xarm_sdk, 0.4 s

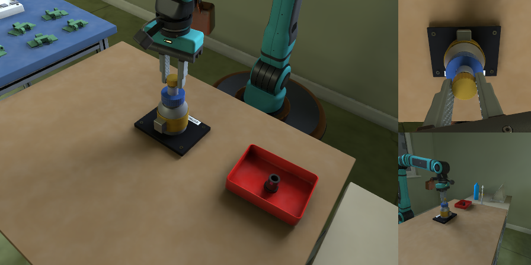R 699 0 156, 0 0 -100, 21 -98 0, 28. Camera 1126 356 563, -59 -38 -72, -60 80 7
arm.set_servo_cartesian([699.4, -0.2, 156.2, 180.0, 0.2, 12.3])
arm.set_gripper_position(220)

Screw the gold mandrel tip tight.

arm.set_servo_cartesian([699.4, -0.5, 156.0, 180.0, -0.2, 11.8])
arm.set_gripper_position(352)
